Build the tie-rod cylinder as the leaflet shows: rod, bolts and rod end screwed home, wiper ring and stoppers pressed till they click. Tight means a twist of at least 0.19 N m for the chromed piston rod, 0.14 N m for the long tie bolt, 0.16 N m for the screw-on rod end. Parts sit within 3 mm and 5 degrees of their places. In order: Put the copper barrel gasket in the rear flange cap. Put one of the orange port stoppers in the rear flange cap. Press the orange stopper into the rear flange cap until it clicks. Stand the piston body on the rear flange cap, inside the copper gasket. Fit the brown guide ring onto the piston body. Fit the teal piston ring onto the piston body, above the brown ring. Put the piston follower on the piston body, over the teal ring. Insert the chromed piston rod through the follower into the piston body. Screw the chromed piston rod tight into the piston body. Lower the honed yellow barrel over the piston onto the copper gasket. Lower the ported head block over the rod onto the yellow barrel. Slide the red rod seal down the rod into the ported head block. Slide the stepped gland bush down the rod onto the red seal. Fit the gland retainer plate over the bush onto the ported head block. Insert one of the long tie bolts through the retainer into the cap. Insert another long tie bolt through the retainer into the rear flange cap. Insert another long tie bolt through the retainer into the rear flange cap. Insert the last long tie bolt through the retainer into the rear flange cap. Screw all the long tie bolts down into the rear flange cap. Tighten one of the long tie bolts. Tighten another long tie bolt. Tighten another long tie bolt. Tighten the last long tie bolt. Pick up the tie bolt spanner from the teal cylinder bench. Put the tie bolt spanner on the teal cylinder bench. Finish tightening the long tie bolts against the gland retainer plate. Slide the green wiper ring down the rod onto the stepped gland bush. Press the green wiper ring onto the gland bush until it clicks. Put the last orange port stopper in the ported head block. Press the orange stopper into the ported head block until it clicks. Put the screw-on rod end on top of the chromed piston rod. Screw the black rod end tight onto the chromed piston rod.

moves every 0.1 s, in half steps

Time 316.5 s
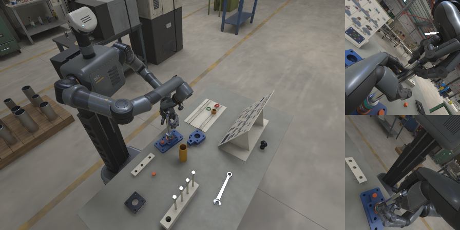C545 R478707452499600500404499527017t517529623i525562625m506562624r487541557e435642399 L476721450459503409409499541050t517486624i527420625m506419625r487460567e424692571

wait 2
Rt502518495i499489497m500492497r500501499
hold
Ri499489496 L500500502
Rt502518494 L503500507
L514500528
L524496550
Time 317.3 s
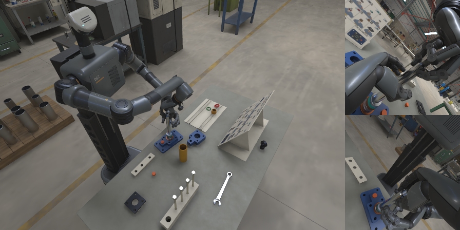C545 R478707452499600500404499527016t517529623i525562625m506562625r486543556e435642399 L478720452459503409409499541052t517487624i527419625m506419625r487460567e423692572

L528488562506504497500e509466535
L530482559513508495500e531448545
L528486537523510491500
L521496514528514486500
L519508504530514484500
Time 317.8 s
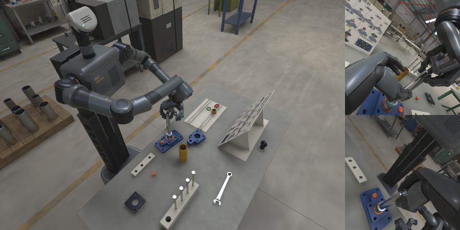C545 R478707452499600500404499527016t517529623i525562625m506562625r486543556e435642399 L485719465452523415413498549052t517487624i527419625m506419625r487460567e433679582

L524518506530514484500
L524522508530514484500
L524522508531514484500
L524522508531514484500
L526522507530514484500
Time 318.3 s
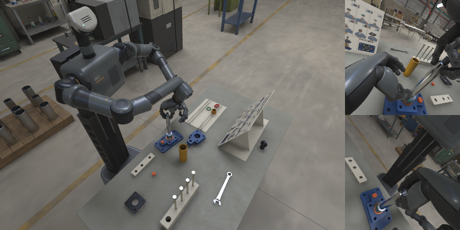C545 R479707452499600500404499527016t517529623i525562625m506562625r486543556e435642399 L490725467448549431419495558052t517487624i527419625m506419625r487460567e451664582

L524522508530514484500e553452481
L522520508530514484500e547456481
L520516506524510485500e533470483
L513512504517508491500
L504506501509504494500
